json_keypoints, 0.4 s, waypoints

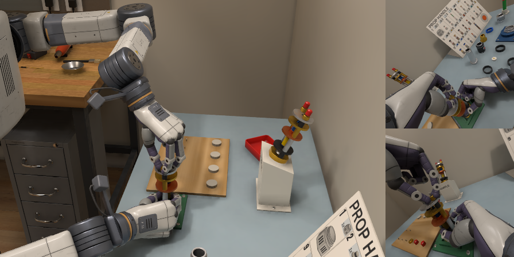R 539 -107 864, 5 93 -36, 99 -1 12, 7, tips 22 31 124, 17 63 125, 6 43 72, -10 40 64, -21 39 58. L 537 -119 963, 2 -1 -100, -91 42 -2, 5, tips 16 -36 124, 24 -56 126, 6 -58 125, -9 -40 60, -21 -40 54. Base. Camera 677 -840 1475, -9 86 -50, 99 11 1
{"right": {"points": [532.8, -218.5, 906.7, 525.6, -106.4, 862.5, 552.8, -106.7, 865.7], "thumb": [22.2, 30.8, 123.7], "index": [16.9, 62.9, 125.0], "middle": [5.8, 43.4, 72.1], "ring": [-10.1, 40.0, 64.5], "little": [-21.1, 38.9, 58.2]}, "left": {"points": [534.4, -117.9, 1082.9, 525.1, -113.4, 962.7, 548.2, -124.1, 963.2], "thumb": [15.5, -36.5, 123.7], "index": [24.0, -56.3, 125.5], "middle": [5.9, -57.7, 124.9], "ring": [-9.3, -39.7, 59.7], "little": [-20.9, -39.6, 54.1]}, "base": [0.0, 0.0, 0.000]}

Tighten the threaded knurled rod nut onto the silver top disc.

{"right": {"points": [533.4, -217.6, 895.6, 524.5, -106.3, 849.5, 552.6, -106.4, 852.4], "thumb": [14.8, 29.6, 123.9], "index": [15.0, 63.4, 125.1], "middle": [6.2, 43.4, 71.9], "ring": [-10.3, 40.2, 64.3], "little": [-21.0, 39.3, 57.6]}, "left": {"points": [539.8, -114.9, 1082.0, 536.2, -108.0, 961.8, 543.8, -126.5, 962.2], "thumb": [15.7, -46.7, 120.8], "index": [22.5, -49.4, 123.2], "middle": [5.9, -51.7, 122.9], "ring": [-10.3, -40.7, 57.3], "little": [-20.9, -40.6, 52.1]}, "base": [-0.1, 0.0, 0.000]}
